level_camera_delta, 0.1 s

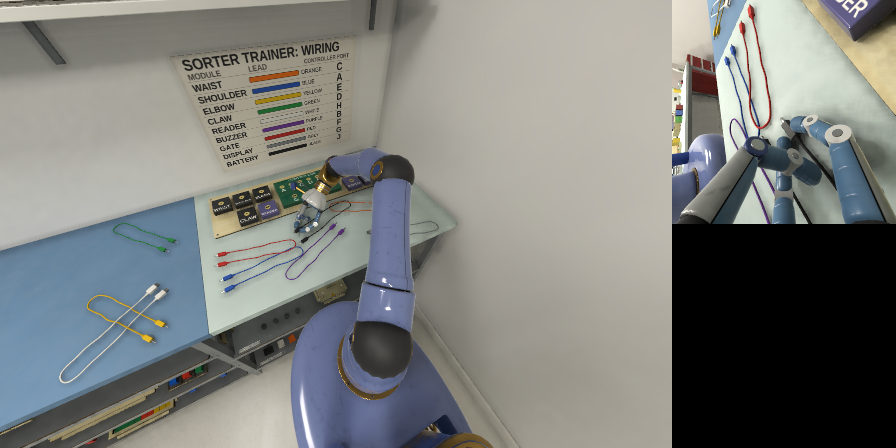R -135 632 514, -53 62 -57, 43 78 45, 26, tips 0 28 102, 15 8 147, -15 8 147. Base. Camera 653, 0 77 64, 100 0 0

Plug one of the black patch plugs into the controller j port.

R500503500500500500499t500500499i500500500m500500500 B500500500
